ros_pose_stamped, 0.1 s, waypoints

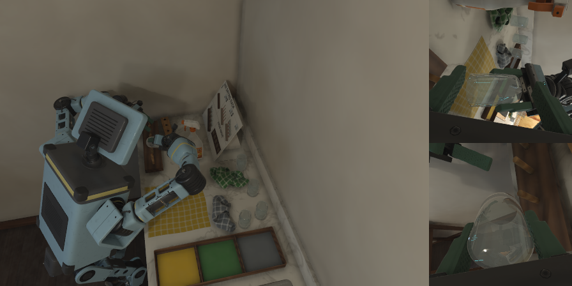R 445 83 202, -9 81 -57, 74 -33 -58, 59. L 476 179 233, 29 -85 -43, 6 -44 90, 82. Base. Camera -114 -1002 1396, 47 52 -71, 75 -66 1
right_pose: {position: {x: 0.4451, y: 0.0828, z: 0.2019}, orientation: {x: -0.801, y: -0.380, z: -0.153, w: 0.436}}
right_gripper: {position: 0.0590}
left_pose: {position: {x: 0.4759, y: 0.1787, z: 0.2330}, orientation: {x: 0.841, y: 0.101, z: 0.109, w: 0.521}}
left_gripper: {position: 0.0816}
base: {forward: 0.0000, left: 0.0000, turn_left: 0.000}

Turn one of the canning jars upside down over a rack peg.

right_pose: {position: {x: 0.4427, y: 0.0833, z: 0.2012}, orientation: {x: -0.813, y: -0.394, z: -0.140, w: 0.406}}
right_gripper: {position: 0.0532}
left_pose: {position: {x: 0.4793, y: 0.1828, z: 0.2324}, orientation: {x: 0.844, y: 0.062, z: 0.124, w: 0.518}}
left_gripper: {position: 0.0835}
base: {forward: 0.0000, left: -0.0002, turn_left: 0.001}
